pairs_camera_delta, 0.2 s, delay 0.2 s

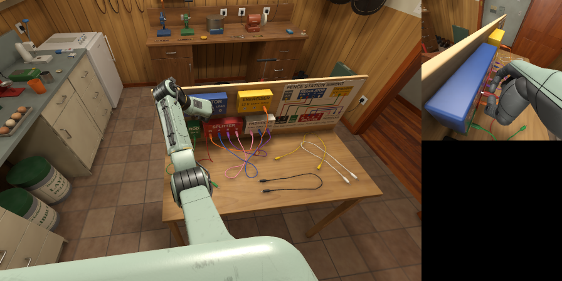R -42 -111 888, -3 36 93, 100 -5 5, 0, tips 22 42 128, 28 67 131, 8 54 76, -13 51 68. Base. Head 83 48. Camera 847, 0 -67 -74

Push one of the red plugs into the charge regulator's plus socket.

position x=-2 y=-5 z=+5 rotation rx=+0.0 ry=-0.1 rz=+0.0 thumb thumb_x=+3 thumb_y=+12 thumb_z=-6 index index_x=-1 index_y=-13 index_z=-8 middle middle_x=+0 middle_y=+0 middle_z=+0 ring ring_x=+0 ring_y=+0 ring_z=+1 | base forward=+0 left=+0 turn_left=+0.0
